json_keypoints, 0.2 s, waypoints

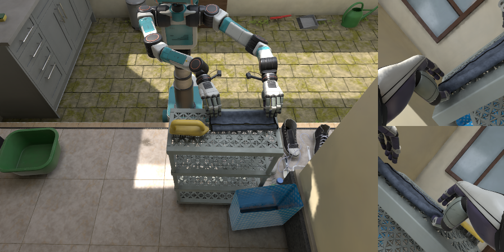R 787 195 716, 62 18 -76, 73 23 65, 38, tips 15 21 122, 21 74 123, 4 74 123, -12 74 120, -27 76 107. L 789 411 715, 64 -1 -77, -77 1 -64, 38, tips 15 -21 122, 21 -74 123, 4 -74 123, -13 -74 119, -27 -76 107. Camera 1451 116 1580, -57 -3 -82, -2 100 -3
{"right": {"points": [712.9, 173.0, 807.8, 766.0, 188.5, 697.4, 808.5, 201.7, 735.1], "thumb": [15.0, 20.9, 121.6], "index": [21.0, 74.2, 123.0], "middle": [4.0, 74.4, 122.7], "ring": [-12.5, 74.1, 119.7], "little": [-27.1, 76.0, 107.4]}, "left": {"points": [712.0, 411.6, 806.5, 766.8, 411.1, 695.9, 811.3, 410.6, 733.2], "thumb": [15.2, -20.9, 121.6], "index": [21.2, -74.0, 123.2], "middle": [3.6, -73.9, 122.9], "ring": [-12.6, -74.4, 119.2], "little": [-27.2, -76.5, 107.4]}}

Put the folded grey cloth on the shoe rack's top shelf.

{"right": {"points": [711.9, 172.8, 809.1, 764.9, 188.3, 698.6, 807.6, 201.5, 736.5], "thumb": [14.7, 20.2, 121.7], "index": [21.2, 73.4, 123.1], "middle": [4.0, 73.9, 123.0], "ring": [-12.4, 74.2, 119.7], "little": [-27.3, 75.5, 107.5]}, "left": {"points": [710.9, 411.0, 808.3, 765.5, 410.5, 697.5, 810.5, 409.9, 735.2], "thumb": [14.9, -20.1, 122.1], "index": [21.1, -74.7, 123.1], "middle": [3.7, -74.0, 122.9], "ring": [-12.6, -74.5, 119.1], "little": [-27.1, -76.6, 107.1]}}
